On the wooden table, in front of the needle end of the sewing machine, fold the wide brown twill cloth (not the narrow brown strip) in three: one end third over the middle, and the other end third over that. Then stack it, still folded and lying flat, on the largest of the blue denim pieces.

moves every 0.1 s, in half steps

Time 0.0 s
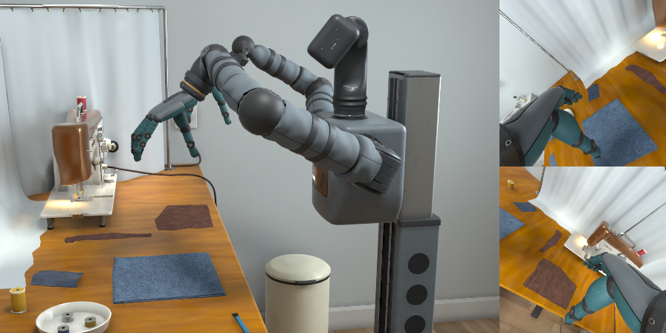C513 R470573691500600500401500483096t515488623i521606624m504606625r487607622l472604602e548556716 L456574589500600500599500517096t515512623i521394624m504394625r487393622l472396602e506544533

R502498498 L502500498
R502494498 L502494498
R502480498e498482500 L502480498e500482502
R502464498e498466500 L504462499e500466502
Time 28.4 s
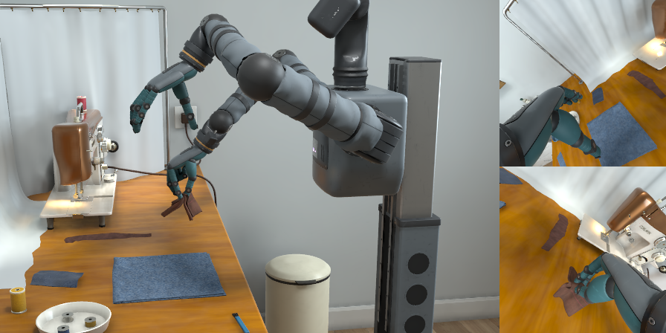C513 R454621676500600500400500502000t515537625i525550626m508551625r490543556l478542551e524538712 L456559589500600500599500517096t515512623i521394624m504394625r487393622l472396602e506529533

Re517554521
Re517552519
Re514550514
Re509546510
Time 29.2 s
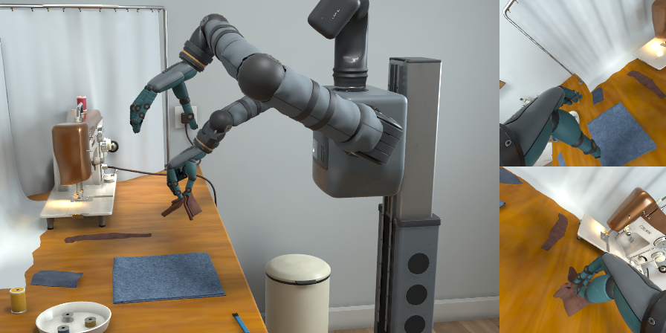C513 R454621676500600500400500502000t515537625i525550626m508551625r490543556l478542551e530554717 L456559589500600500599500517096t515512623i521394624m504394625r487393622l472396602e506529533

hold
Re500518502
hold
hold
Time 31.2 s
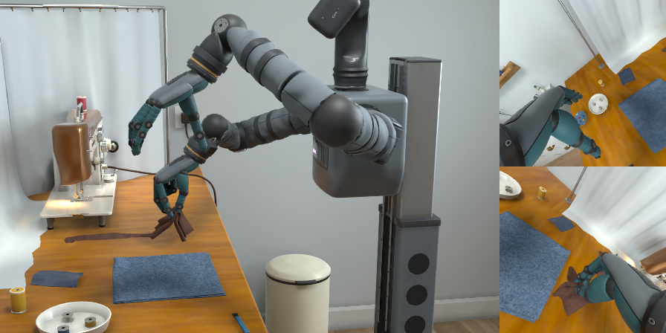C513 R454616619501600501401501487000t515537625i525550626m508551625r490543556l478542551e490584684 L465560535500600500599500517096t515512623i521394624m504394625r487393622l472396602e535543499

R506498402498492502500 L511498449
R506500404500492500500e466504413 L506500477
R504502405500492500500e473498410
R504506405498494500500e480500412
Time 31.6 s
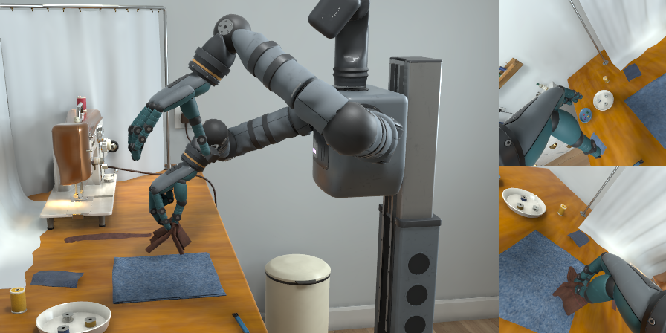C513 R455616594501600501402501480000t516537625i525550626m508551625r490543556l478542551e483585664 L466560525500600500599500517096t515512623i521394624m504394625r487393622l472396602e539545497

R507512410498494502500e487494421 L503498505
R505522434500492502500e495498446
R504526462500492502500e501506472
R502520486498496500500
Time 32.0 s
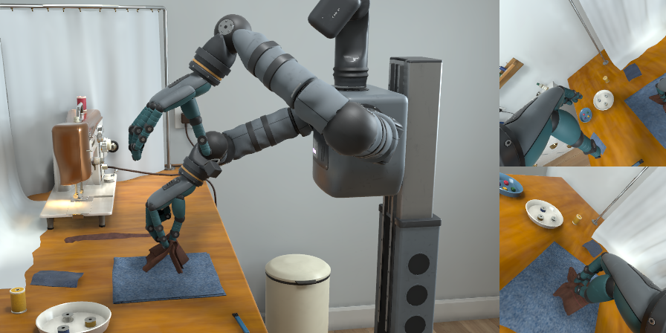C513 R456620579500600501403500475000t516537625i525550626m508551625r490543556l478542551e481585651 L467560525500600500599500517096t515512623i521394624m504394625r487393622l472396602e539545497

hold
L502498502
hold
hold
hold
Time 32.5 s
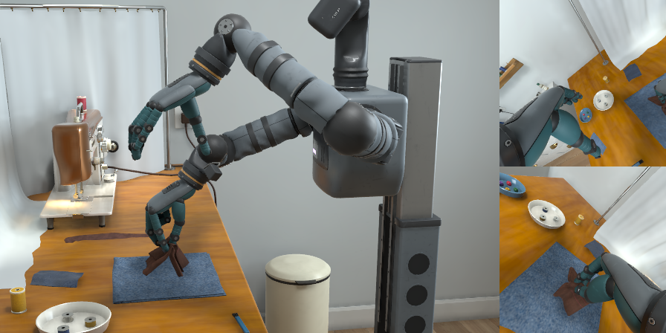C513 R456621578500600500403500475000t516537625i525550626m508551625r490543556l478542551e481586651 L467560525500600500599500517096t515512623i521394624m504394625r487393622l472396602e539545497

hold
R501498506 L503498505
hold
hold
hold
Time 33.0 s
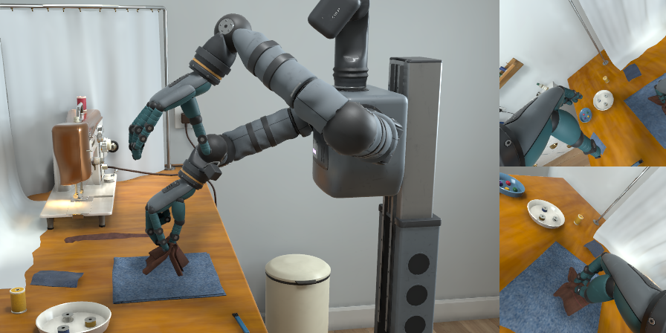C513 R456621579500600500403500475000t516537625i525550626m508551625r490543556l478542551e482586652 L467560525500600500599500517096t515512623i521394624m504394625r487393622l472396602e539545497

R502524500
R504548499500498502500
R504552499
R502542502
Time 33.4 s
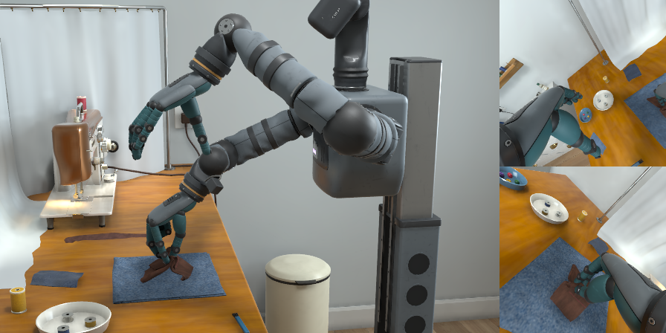C513 R456629578500600500403500474000t516537625i525550626m508551625r490543556l478542551e483590652 L467560525500600500599500517096t515512623i521394624m504394625r487393622l472396602e539545497

R502534502
R502526502
R504518501
R502510502t502525490
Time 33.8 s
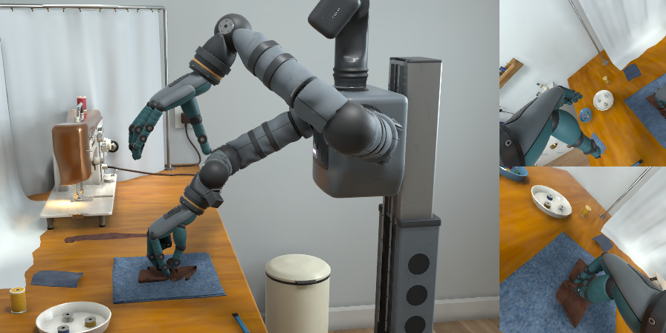C513 R456635578500600500403500474000t516537625i525550626m508551625r490543556l478542551e485593653 L467559525500600500599500517096t515512623i521394624m504394625r487393622l472396602e539545497

R502506502
hold
hold
Ri496489495
Rt501515494i498497498m498498497r500499502l500499501
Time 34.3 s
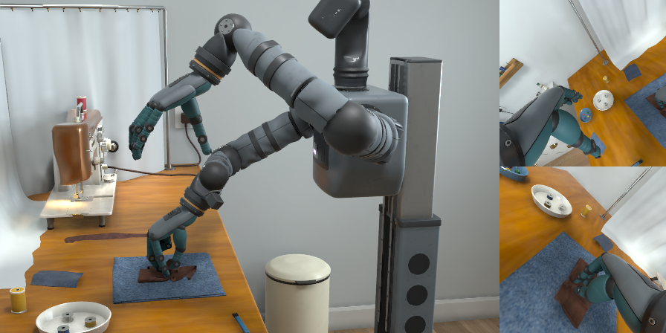C513 R456635578499600500403499474000t516537625i524551626m508551625r490543556l478542551e485593653 L467560525500600500599500517096t515512623i521394624m504394625r487393622l472396602e539545497

Rt500495499i501513501m499513500r500499504l500499503
Rt499481499i500522500m499518500r500496507l501498507
Rt500478500i500521500m500523501r500498508
Rt500478499i498520498
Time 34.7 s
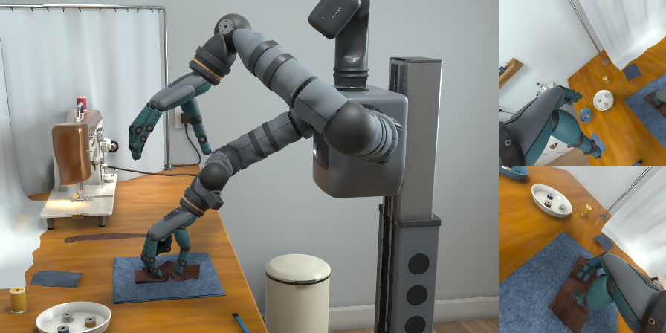C513 R456636578500600500403500474028t515524624i524568626m506568625r490540563l479539557e485593653 L467560525500600500599500517096t515512623i521394624m504394625r487393622l472396602e539545497

Rt500485499i498516498m500510500l500500502
Rt500490499i499512498m500506500l500500502
Ri500502501r500500501
Rt500507501m500499500
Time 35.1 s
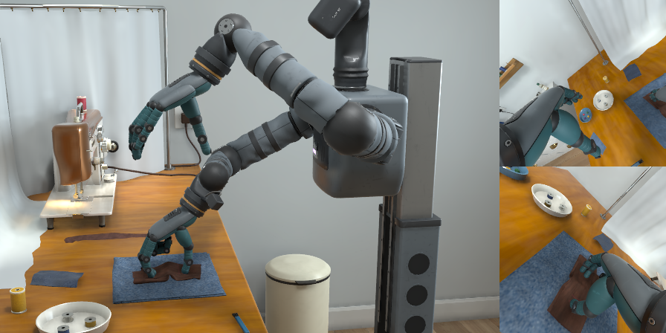C513 R456636578500600500403500474055t515510623i523583624m506578625r490540566l479539560e485593653 L467560525500600500599500517096t515512623i521394624m504394625r487393622l472396602e539545497

R502498502t501517500i501493501m500494499r500500498l500500498
R502496502t501525498i500490500m500490498r500500497
R502494502t501523496i500490499m499490498l501500497
R502484500t501513497i500493499r500500497l501501497
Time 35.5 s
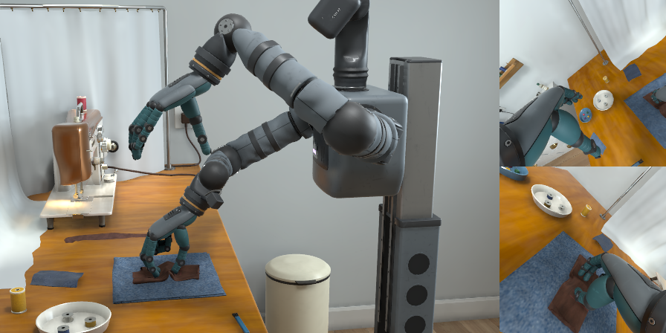C513 R456635579500600500403500474019t516535621i523571624m506567623r490540563l479539557e485593653 L467560525500600500599500517096t515512623i521394624m504394625r487393622l472396602e539545497

R506474503t500503500i500496500m500496500r500500497
R519472507t499496502m500498501l500500498e493486503
R533480512t499481503i501506501m501510502r500501503l500500503
R536496512t499482503i501507501m500511502
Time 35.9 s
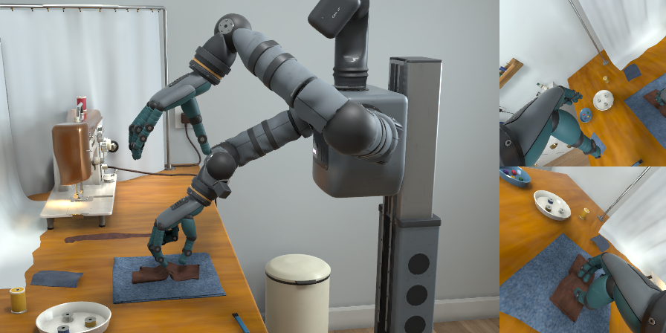C513 R461630580499600500403499474029t515527623i523572625m506570624r490540563l479540557e484591654 L467559525500600500599500517096t515512623i521394624m504394625r487393622l472396602e539545497

R532512514l500500503
R521522510r500500502
R508524503t500498500l500499501
R502520500r500499501
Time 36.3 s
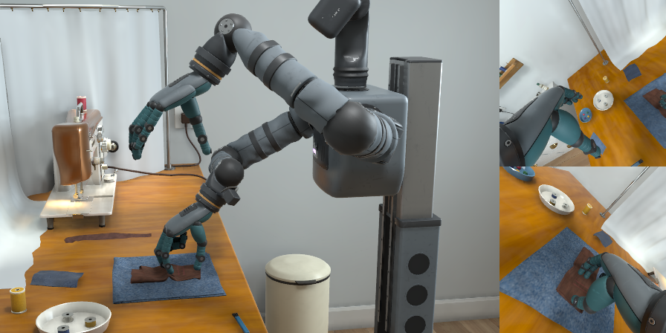C513 R464635581500600500403500474044t515518625i524576626m506576625r490541566l479539559e486594655 L467560525500600500599500517096t515512623i521394624m504394625r487393622l472396602e539545497

R502514502
hold
R502502502
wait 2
R502500502i499500500m501501500
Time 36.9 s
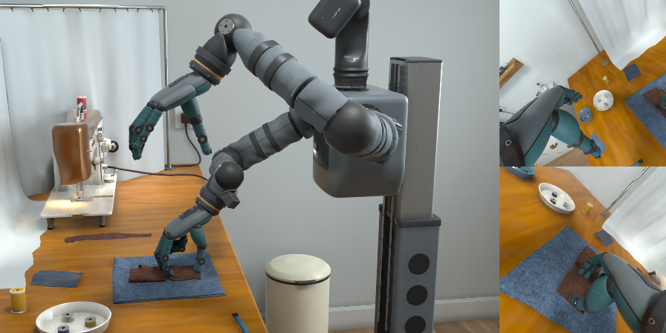C513 R464636581499600500403499474044t515517624i524576626m506576625r490540566l479539559e486594655 L467560525500600500599500517096t515512623i521394624m504394625r487393622l472396602e539545497

R502488502t500497500i499504500m501504500
R502470502t500496500m501505500
R501446506t500497500m500503500
R501428516i501501500e483464505
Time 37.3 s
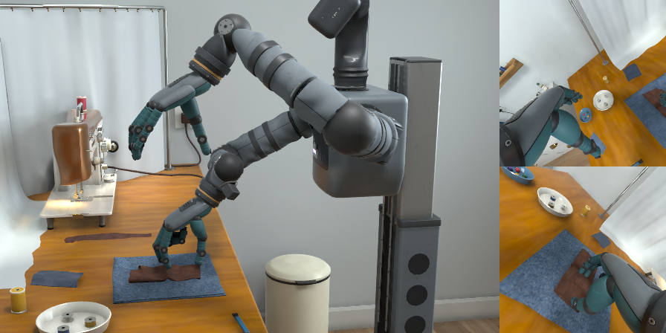C513 R464629582500600500403500474051t515514624i523580626m507580625r490540566l479539559e485592655 L467560525500600500599500517096t515512623i521394624m504394625r487393622l472396602e539545497

R500420535m499499500
R499424553
R500444559
R498466559
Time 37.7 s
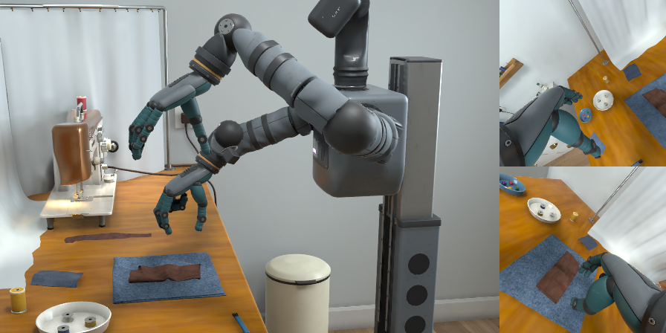C513 R464614591499600500403499474051t515514624i524580626m506580625r490540566l479539559e482585663 L467559526500600500599500517096t515512623i521394624m504394625r487393622l472396602e539545497

R499476557
R500478551
R501488531
R502496512
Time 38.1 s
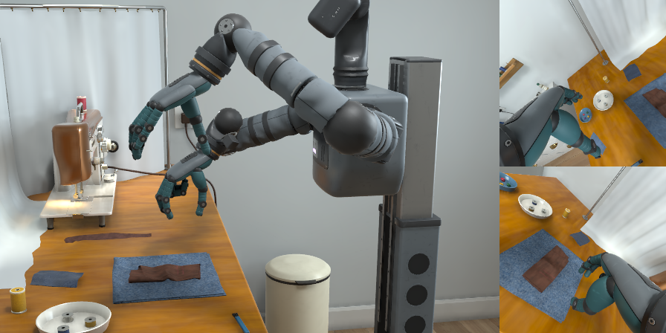C513 R463610601500600500403499474051t515514624i524580626m506580625r490540566l479539559e484583672 L467559526500600500599500517096t515512623i521394624m504394625r487393622l472396602e539545497

hold
hold
hold
hold
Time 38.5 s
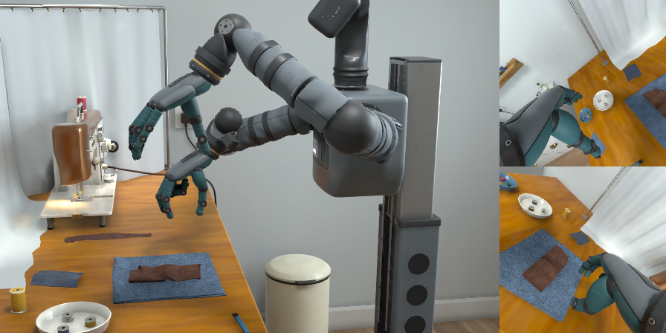C513 R463610601500600500403500474051t515514624i524580626m506580625r490540566l479539559e484583672 L467560525500600500599500517096t515512623i521394624m504394625r487393622l472396602e539545497

hold
hold
hold
hold
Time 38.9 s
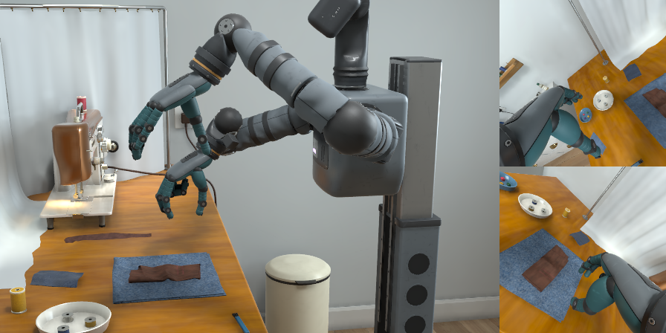C513 R463610601500600500403500474051t515514624i524580626m506580625r490540566l479539559e484583672 L467560525500600500599500517096t515512623i521394624m504394625r487393622l472396602e539545497

done
